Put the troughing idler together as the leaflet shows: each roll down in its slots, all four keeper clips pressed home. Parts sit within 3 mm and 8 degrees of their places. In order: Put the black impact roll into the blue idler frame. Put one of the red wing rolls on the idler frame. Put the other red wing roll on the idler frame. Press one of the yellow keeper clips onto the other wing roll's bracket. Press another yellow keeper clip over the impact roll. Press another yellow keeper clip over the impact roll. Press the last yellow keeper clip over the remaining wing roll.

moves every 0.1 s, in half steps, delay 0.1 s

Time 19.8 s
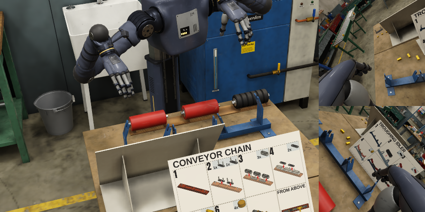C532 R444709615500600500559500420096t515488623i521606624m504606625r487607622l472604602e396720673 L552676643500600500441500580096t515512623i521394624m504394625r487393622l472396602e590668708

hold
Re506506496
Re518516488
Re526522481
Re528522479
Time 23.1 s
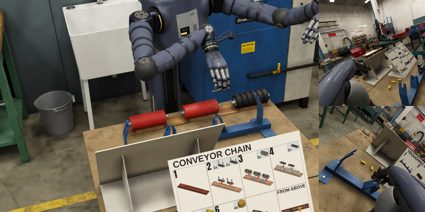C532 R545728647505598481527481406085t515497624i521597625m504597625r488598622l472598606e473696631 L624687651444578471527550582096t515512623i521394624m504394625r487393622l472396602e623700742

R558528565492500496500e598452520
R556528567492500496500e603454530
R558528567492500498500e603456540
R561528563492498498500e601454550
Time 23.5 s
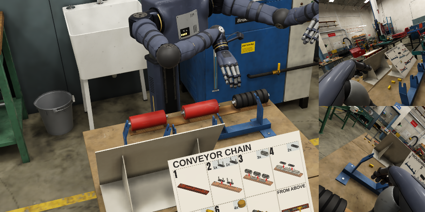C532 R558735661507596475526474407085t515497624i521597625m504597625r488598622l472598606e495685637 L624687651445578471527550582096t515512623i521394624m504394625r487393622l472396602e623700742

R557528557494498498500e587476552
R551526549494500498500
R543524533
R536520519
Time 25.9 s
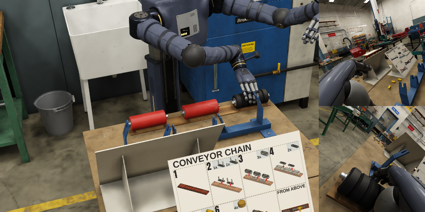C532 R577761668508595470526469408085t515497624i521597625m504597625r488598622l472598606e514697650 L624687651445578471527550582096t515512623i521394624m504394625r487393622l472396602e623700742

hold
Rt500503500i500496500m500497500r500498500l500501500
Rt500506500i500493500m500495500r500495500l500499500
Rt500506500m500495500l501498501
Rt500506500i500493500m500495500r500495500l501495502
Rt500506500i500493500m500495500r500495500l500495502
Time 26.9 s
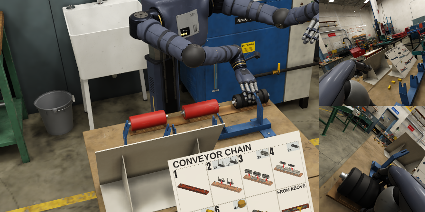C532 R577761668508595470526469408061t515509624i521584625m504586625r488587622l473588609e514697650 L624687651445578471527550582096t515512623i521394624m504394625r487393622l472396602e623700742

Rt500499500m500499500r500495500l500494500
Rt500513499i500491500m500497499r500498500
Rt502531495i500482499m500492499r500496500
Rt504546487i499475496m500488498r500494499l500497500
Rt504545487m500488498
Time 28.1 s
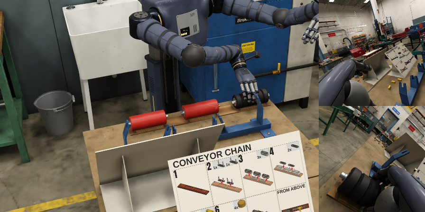C532 R577761668508595471527470408056t516512625i520583625m504583625r487583622l472580609e514697650 L625687651445578471527550582096t515512623i521394624m504394625r487393622l472396602e623700742

R502444500t502547485r501494499l501498500e498466494
R494428498502500500500
R486424494504500502500
R474434483504500502500 L498500502
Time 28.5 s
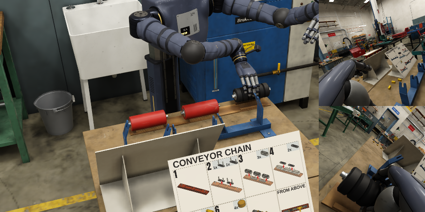C532 R577749667508596472526471408056t517511625i520583625m504583625r487582622l473579609e512689647 L625687651445578471527550582096t515512623i521394624m504394625r487393622l472396602e623700742

R461446471506500502500e455462465
R449456461510500504500t500547485l500498500
R441462455512500504500e429462460
R439466455512500504500e425450464
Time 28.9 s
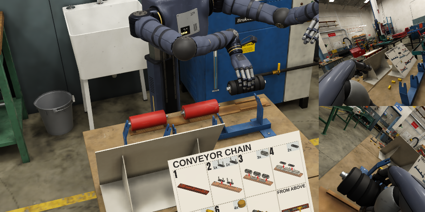C532 R567739660506597478527477406056t517511625i520583625m504583625r487582622l473579609e498682639 L625687651445578471527550582096t515512623i521394624m504394625r487393622l472396602e623700742

R439466455510500504500e419456468
R439468455510502504500
R439470455512502504500e409482474
R441472449514500504500
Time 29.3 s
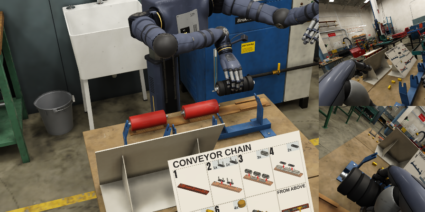C532 R554733650503599487527486405056t516511625i520583625m504583625r487582622l473579609e479675632 L625688651445578471527550582096t515512623i521394624m504394625r487393622l472396602e623700742

R443478445514500504500e404490484
R445486441514500506500
R449490439516500506500
R451492437516500506500
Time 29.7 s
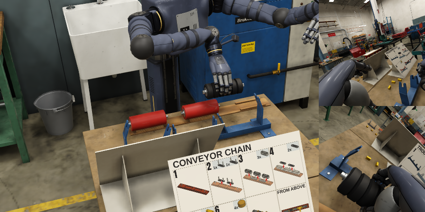C532 R541731638500600498527498404056t516511625i520583625m504583625r487582622l473579609e458675630 L624687651445578471527550582096t515512623i521394624m504394625r487393622l472396602e623700742

R449494437516500506500t500547485m501487498
R449496439516500504500
R449496439516500504500
R449494439514500506500
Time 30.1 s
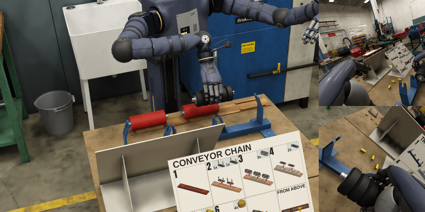C532 R530731624496599512527512405056t515512625i520583625m504583625r487583622l473579609e442678631 L624687651445578471527550582096t515512623i521394624m504394625r487393622l472396602e623700742

R449492439514500506500
R451496439516500504500
R455502441516500504500
R463512449512500504500
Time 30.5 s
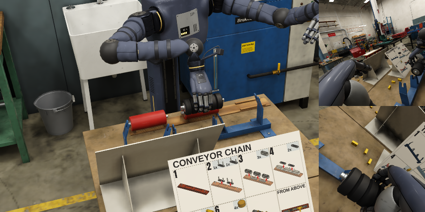C532 R518731611493597524527525407056t515512625i520583625m504583625r487583622l473580609e434680633 L624687651445578471527550582096t515512623i521394624m504394625r487393622l472396602e623700742

R473518461508500504500
R483524476506502504500e500504500
R492526488
R498522496500500500500
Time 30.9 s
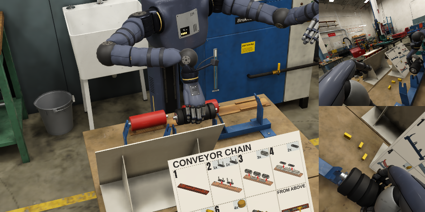C532 R513737603491595531526532409056t515512625i520583625m504583626r487583622l473580609e433681634 L624688651445578471527550582096t515512623i521394624m504394625r487393622l472396602e623700742

R498516500
R498504502
R500496502
hold
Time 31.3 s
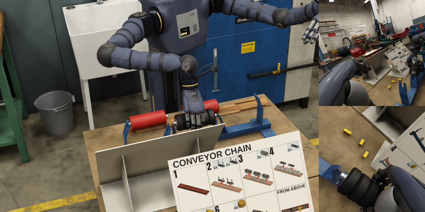C532 R512741603491595531526532409056t515512625i520583625m504583626r487583622l473580609e432683634 L624687651445578471527550582096t515512623i521394624m504394625r487393622l472396602e623700742

hold
hold
hold
R498492502
hold
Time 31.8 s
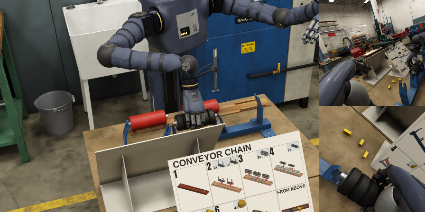C532 R513741603491595531526532409056t515512625i520583625m504583626r487583622l473580609e433683634 L624687651445578471527550582096t515512623i521394624m504394625r487393622l472396602e623700742

hold
R500492502
Rt500546485i501474495l500497500
R500492502
R500494502
R500496502502498500500
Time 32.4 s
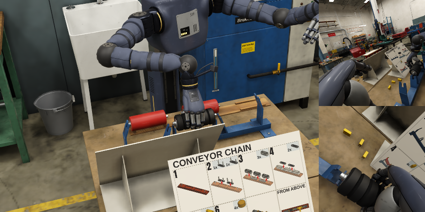C532 R512741603491595531526532409056t515512625i522583625m504583626r488583622l473580609e432683634 L624687651445578471527550582096t515512623i521394624m504394625r487393622l472396602e623700742

R500500502504498500500
R500504502504498500500
R500504502
R500500502502498500500
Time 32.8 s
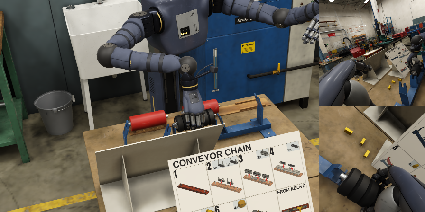C532 R512743603490594533527535410056t514512625i522583625m504583626r488583622l473580609e433683634 L624687651445578471527550582096t515512623i521394624m504394625r487393622l472396602e623700742

R500496502
hold
hold
R500496500
R500498502
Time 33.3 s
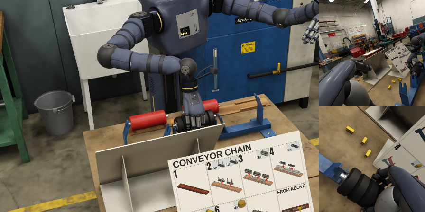C532 R512744603490594534528535411056t514512625i522583625m504583626r488583622l473580609e433684634 L624687651445578471527550582096t515512623i521394624m504394625r487393622l472396602e623700742

R500500502
R500502502
R500502500500502502500
R500502500t502546485i499474495m500486497
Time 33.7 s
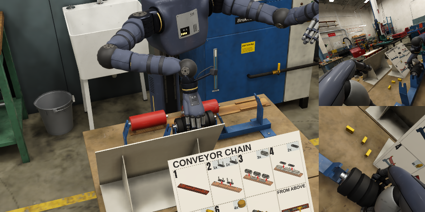C532 R512745603490594534527535411056t514512625i522583625m504583626r488583622l473580609e433684634 L624687651445578471527550582096t515512623i521394624m504394625r487393622l472396602e623700742

hold
R500496502
hold
R498494502
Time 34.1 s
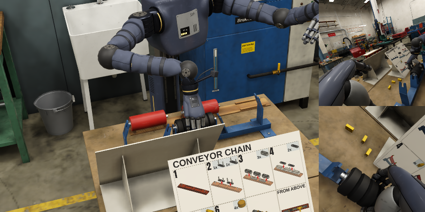C532 R512746603490593534527536410056t515512625i521583625m504583626r488583622l473580609e433685633 L624687651445578471527550582096t515512623i521394624m504394625r487393622l472396602e623700742

hold
hold
R500496502
R500500502
R500504502
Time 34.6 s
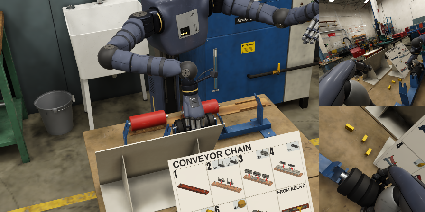C532 R512747603490593534527536410056t515512625i521583625m504583626r488583622l473580609e433685633 L624687651445578471527550582096t515512623i521394624m504394625r487393622l472396602e623700742

R502506502
R502504502
R500500502
hold
